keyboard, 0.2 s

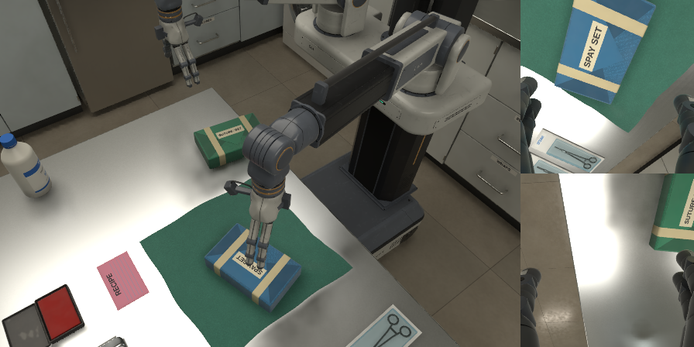R -223 735 989, 0 100 0, 57 0 -82, 126, tips 0 -75 146, 12 74 147, -12 74 147. L 12 763 481, 0 100 1, 33 -1 94, 126, tips 0 75 145, 12 -74 147, -12 -74 147. Camera 1810, 0 77 64, 100 0 0

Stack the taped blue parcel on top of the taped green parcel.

R> a5 f1 w24 L> a12 f23 e6
